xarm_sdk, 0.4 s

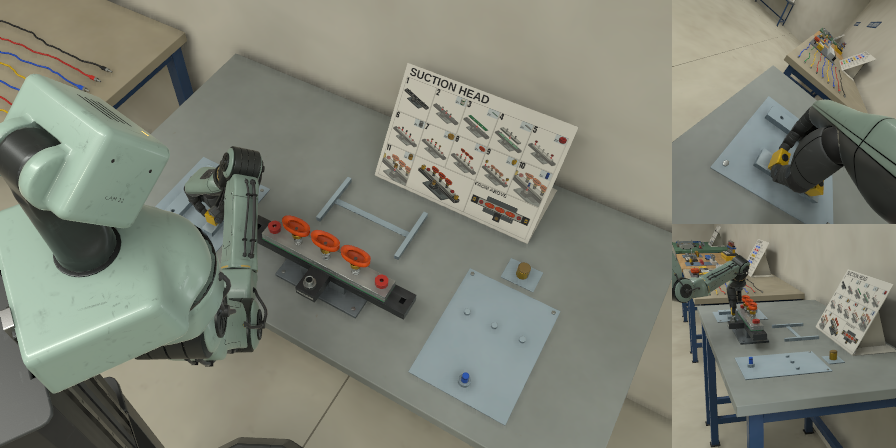R 229 546 54, 0 -1 -100, -52 86 0, 10, tips 19 35 148, 21 76 150, 8 52 82, -13 48 73. Base. Camera 104 -464 1326, 24 54 -81, 89 -45 -4
arm.set_servo_cartesian([228.8, 546.2, 53.8, -179.7, -0.3, -148.9])
arm.set_gripper_position(72)
arm.move_thumb(19.0, 35.1, 148.2)
arm.move_index(20.7, 75.8, 149.9)
arm.move_middle(8.3, 52.0, 82.4)
arm.move_ring(-13.3, 48.4, 73.4)
base.move(0.0, 0.0, 0.0)

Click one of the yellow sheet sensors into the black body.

arm.set_servo_cartesian([236.3, 515.0, 112.1, -179.9, -0.1, -156.1])
arm.set_gripper_position(0)
arm.move_thumb(21.5, 58.9, 140.4)
arm.move_index(24.7, 51.3, 141.1)
arm.move_middle(8.4, 52.2, 76.5)
arm.move_ring(-13.3, 49.7, 68.9)
